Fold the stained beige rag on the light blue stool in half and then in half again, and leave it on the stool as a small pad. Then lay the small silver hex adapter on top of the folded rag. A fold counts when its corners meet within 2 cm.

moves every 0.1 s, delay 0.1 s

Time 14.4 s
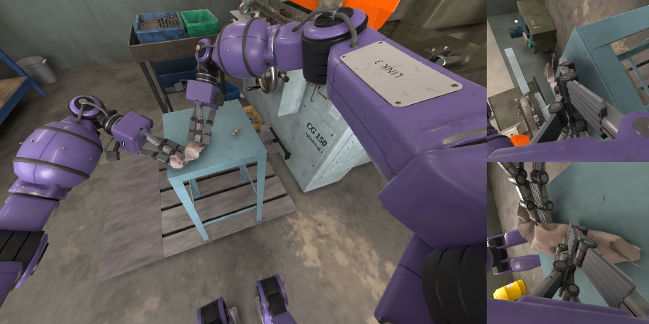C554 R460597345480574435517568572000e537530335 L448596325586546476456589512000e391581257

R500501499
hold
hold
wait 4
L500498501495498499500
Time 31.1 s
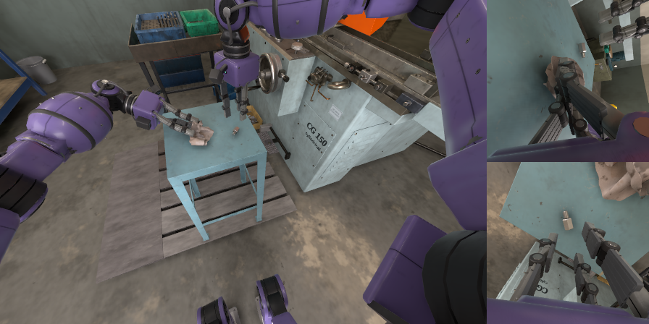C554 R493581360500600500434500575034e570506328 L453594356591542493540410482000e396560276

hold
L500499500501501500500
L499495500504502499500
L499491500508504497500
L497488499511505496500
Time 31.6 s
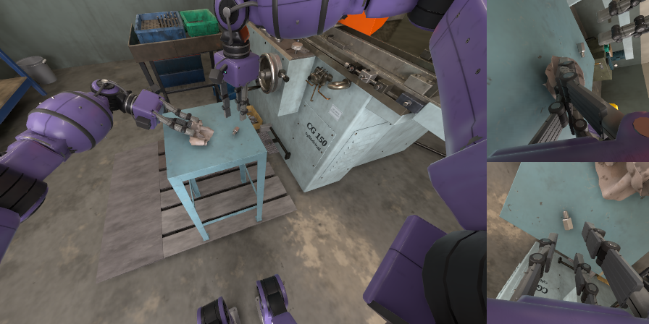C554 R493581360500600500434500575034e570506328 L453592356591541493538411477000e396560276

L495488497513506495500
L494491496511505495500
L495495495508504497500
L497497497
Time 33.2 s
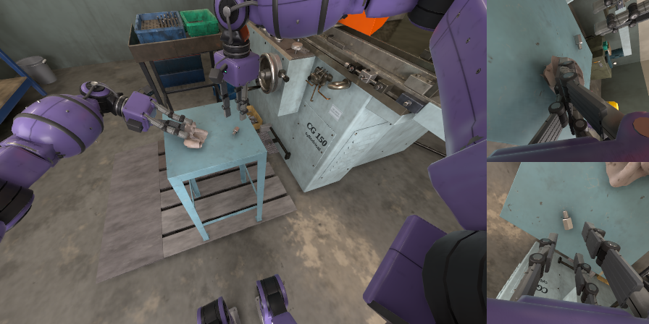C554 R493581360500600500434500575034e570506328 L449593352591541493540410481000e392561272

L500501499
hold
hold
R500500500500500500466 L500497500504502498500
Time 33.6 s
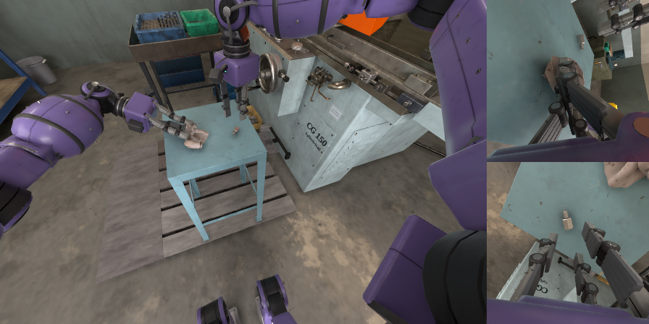C554 R493581360500600500434500575034e570506328 L449593352591542493540410480000e392561272

L499495499509504496500
R500500500 L499493498513505495500
R499500500 L499491498515506495500
R494500501499504499500 L500491497516506495500
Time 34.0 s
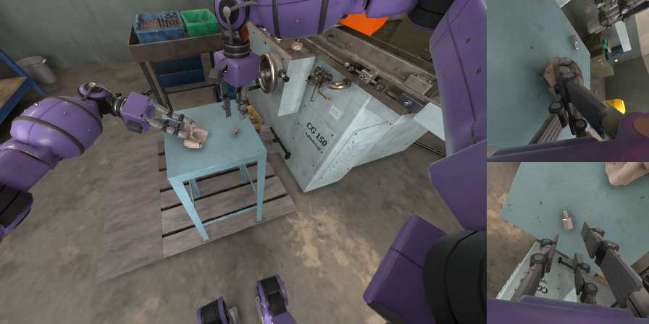C554 R493581360500600500434500575019e570506328 L449590351593537493532413463000e391562271

R488500503497509498500 L500492495517506494500e497503495
R482500504496513497500 L498493492517505494500
R479500503496515496500 L498492491517505495500
R479500503496516496500 L499494489517505495500
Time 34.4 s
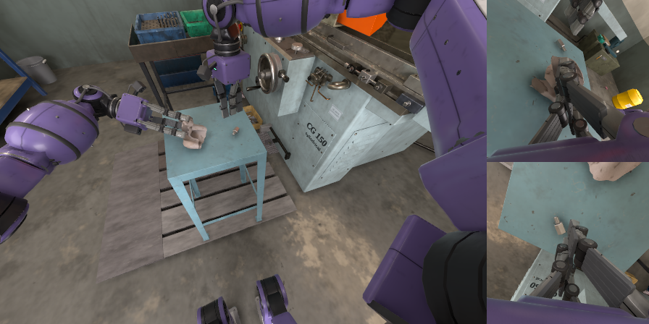C554 R486581362504600494448507585000e560507331 L448587348595531495522424439000e389564267

R479499504495516496500 L499494489517504495500
R479500504495516496500 L499496488516504495500
R477501503496516496500 L498496488516503496500
R476502502496516497500e467503502 L498498490514503497500
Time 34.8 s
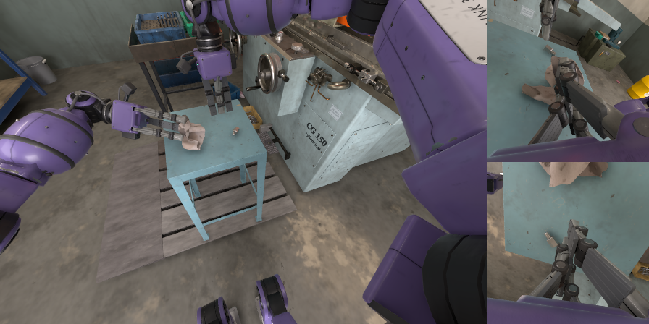C554 R475581363507598484474517595000e546509333 L448585343597526497513443419000e386568261

R474504500495516497500 L499498492510502498500
R468507497494516498500 L500499496505501498500
R463510494493515499500 L500500499
R467510494495511500500
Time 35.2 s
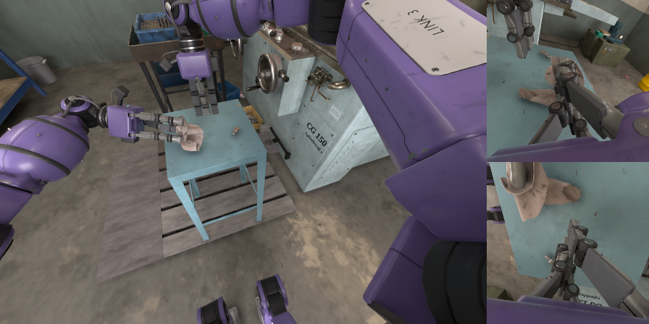C554 R463584362506596474495526596000e530513333 L448584341597524498511449415000e385570258

R476508495496508500500
R488504497
hold
R500500500
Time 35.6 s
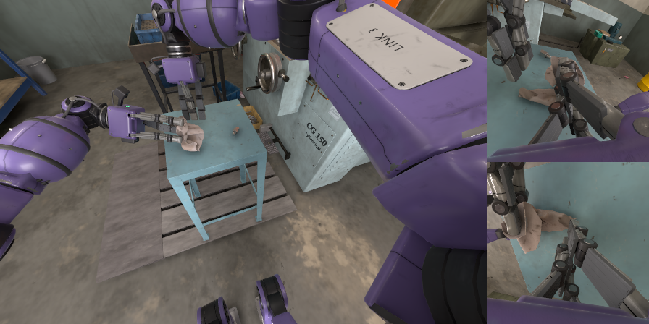C554 R456586361504595470502530595000e523517332 L448584341597524497510448415000e385570258

hold
R500500500500501500500
hold
hold
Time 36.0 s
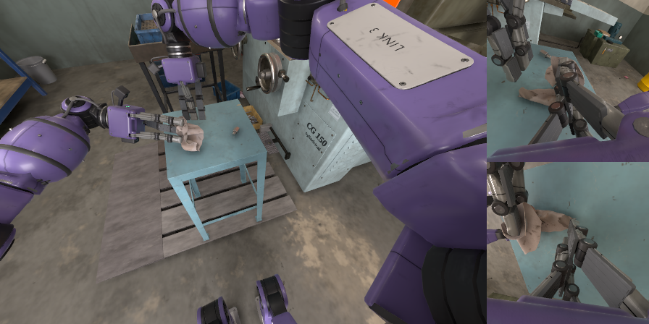C554 R456586361504595470503530595000e523517332 L448584341597524497510448415000e385570258

hold
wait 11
R500504496
R500509492
R501511492
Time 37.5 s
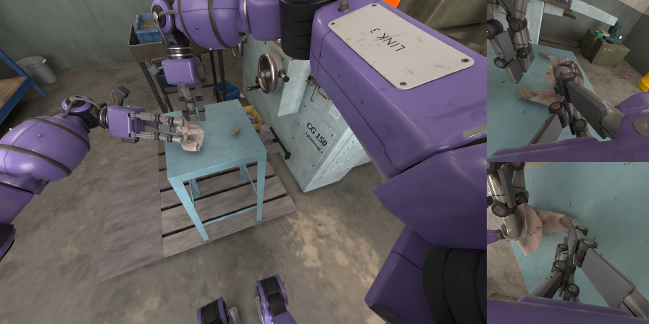C554 R456588359504595470503530595000e525517333 L448584341597524497510448415000e385570258

R502510494
R503509496
R502507497
R502506498
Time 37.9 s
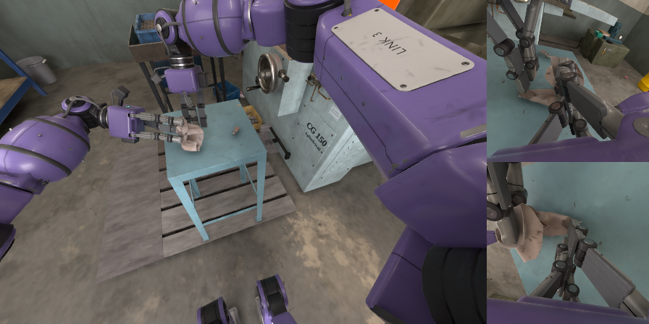C554 R457592357504595470503530595000e527518333 L448584341597524497510448415000e385570258

R503506498
R504507499
R504506499
R502504499
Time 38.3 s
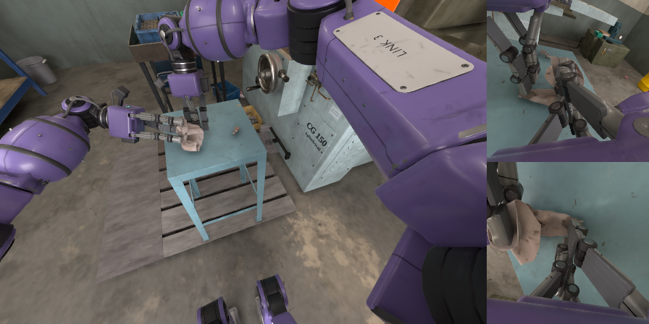C554 R459594356504595470503530595000e528519334 L448584341597524497510448415000e385570258

hold
hold
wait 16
R500502500
R500503500 L500500500499500500500
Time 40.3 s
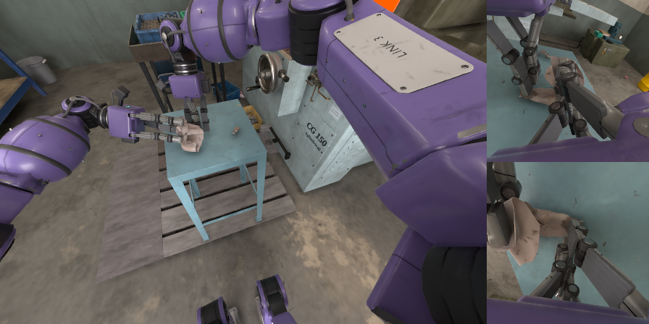C554 R459595356504595470503530595000e528520334 L448584341597524497510448415000e385570258

L500502498496498501500
L499504496492496502500
L498507494488493502500
L499508494486492502500
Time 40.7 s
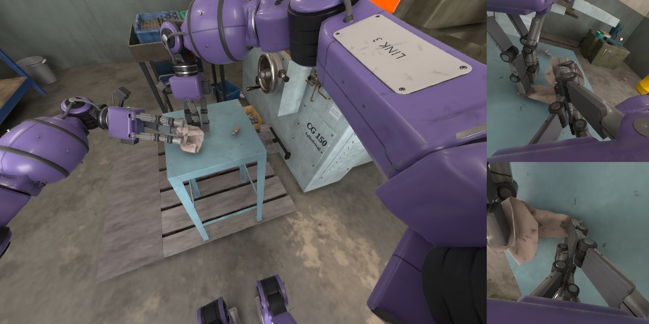C554 R459596356504595470503530595000e528520334 L447586340597526499515442420000e383569255

L499507495485492502500
L499506497485493503500
L500506498485493503500
L500505499485492503500
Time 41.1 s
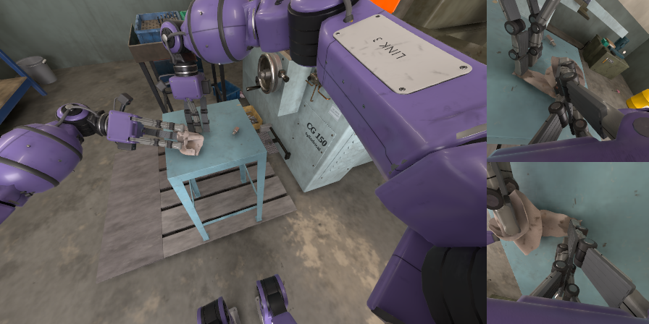C554 R459595356504595470503530595000e528520334 L447589338595530504526426438000e380568251

L499505499485492503500
L499504499485493502500
L500504500485493502500
L500505501485493503500
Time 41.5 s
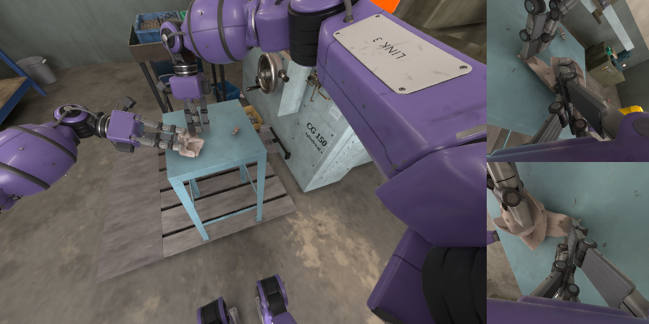C554 R459595356504595470503530595000e528520334 L447591338593535508535415460000e377565249

L500504501486492503500
L500504501486493502500
L499502501489494502500
L499502501492496502500
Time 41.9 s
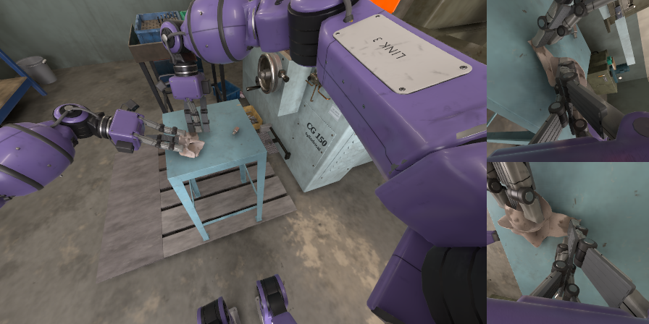C554 R459595356504595470503530595000e528520334 L447593338591540510541410483000e376561249

L500501500496498501500
L500501500
hold
L500500500500500500500
L500500500
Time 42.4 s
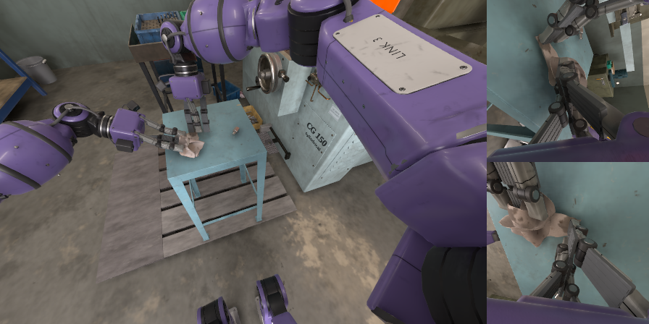C554 R459595356504595470503530595000e528520334 L447593338590542510543410489000e376561249

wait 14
L498499497500496500500
L496498493500493500500
L495499491500492500500
L497500492499492500500
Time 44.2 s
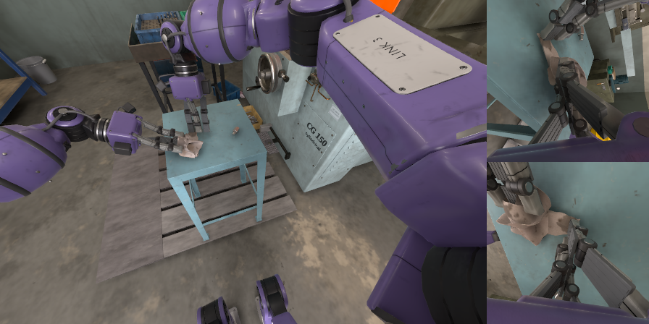C554 R459595356504595470503530595000e528520334 L446593336589542518544410493000e373559243

L497501493499492500500
L497501493499493500500
R500500500
hold
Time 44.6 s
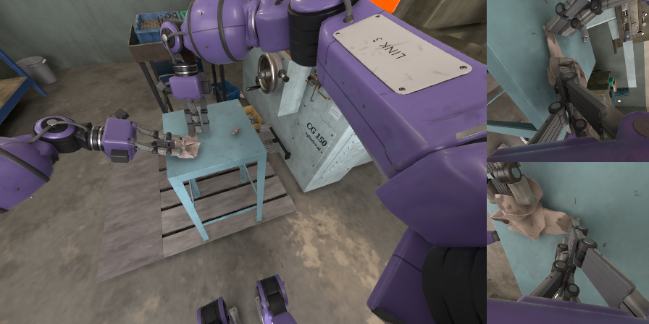C554 R459595356504595470503530595000e528520334 L445593333587542525544410498000e370558237

hold
hold
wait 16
L500499500500500500524
L500498500
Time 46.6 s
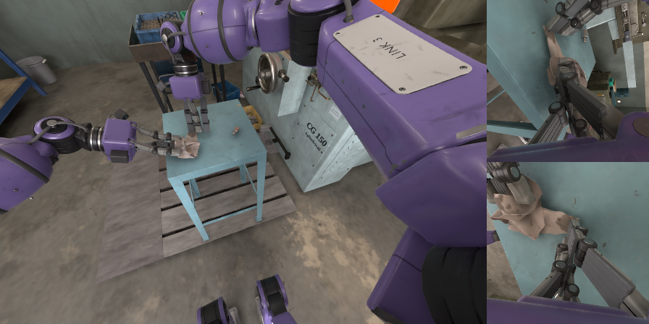C554 R459595356504595470503530595000e528520334 L445593333587542525544410498000e370558237

L500497500
L500497500
L500497500
L500497500
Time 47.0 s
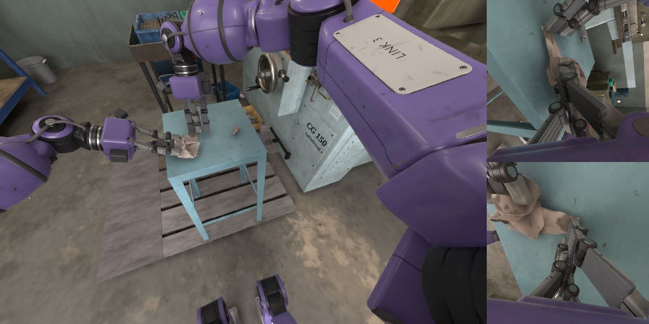C554 R459595356504595470503530595000e528520334 L445592333587542525544410498000e370557237

L499497500
hold
L500500500
hold
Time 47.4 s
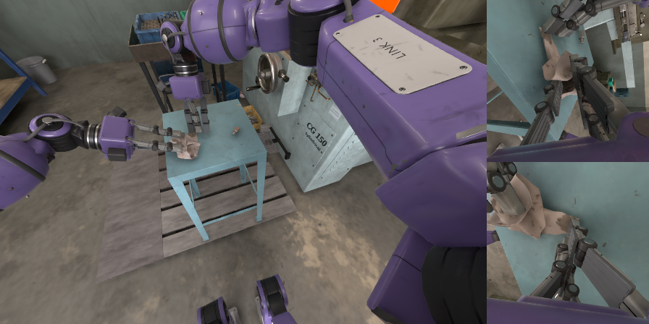C554 R459595356504595470503530595000e528520334 L445591333587542525544410498024e369557237

hold
hold
hold
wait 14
L499500506500503500500
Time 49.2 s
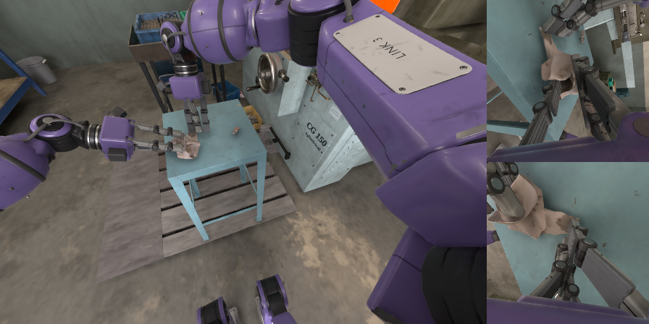C554 R459595356504595470503530595000e528520334 L445591333587542524544410498024e369557237

L498500511500507500500
L498500513500508500500
L498500512500508500500
L499499512500509500500
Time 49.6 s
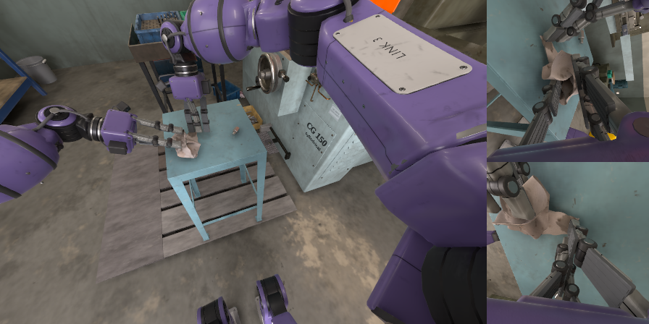C554 R459595356504595470503530595000e528520334 L444591339590542513543410492024e374559246

L500499513500510500500
L500500512500510501500
L500501510500508501500
L500500505500504500500
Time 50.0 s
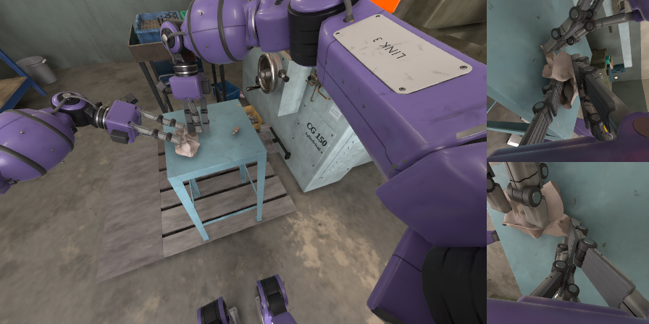C554 R459596356504595470503530595000e528520334 L443591343591542501542410487024e380560258

hold
L500500500
hold
hold
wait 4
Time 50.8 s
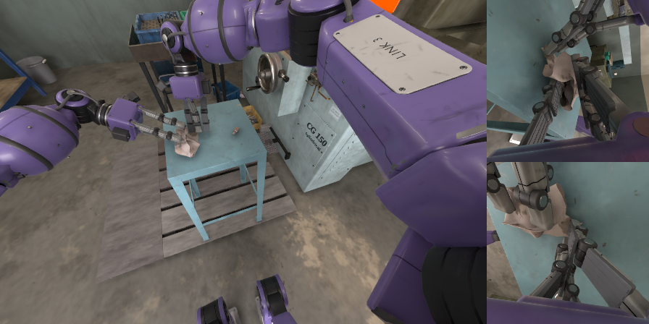C554 R459595356504595470503530595000e528520334 L443591344591542501542410487024e381560259

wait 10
R502492501
R504484502
R507482497501500500500e510486500
R511486490502501500500e519483500
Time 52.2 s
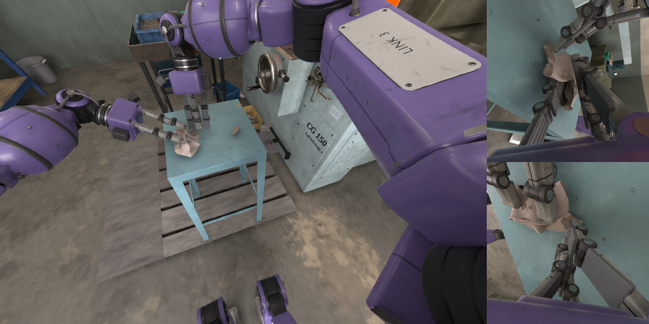C554 R461590355504596471503529596000e531517334 L443591344591542501542410487024e381560259

R514489484502502500500
R516492479502503500500
R513495475503504500500
R508497473503504500500
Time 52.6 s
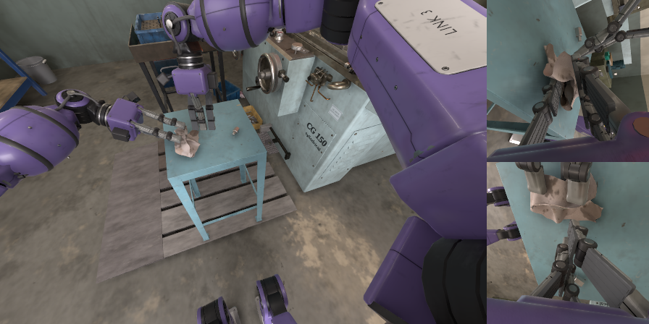C554 R466587347502597475507525597000e543510334 L443591344591542501542410487024e381560259

R501501472503503499500
R496504474503503499500
R496508481502502500500
R498510490501501500500
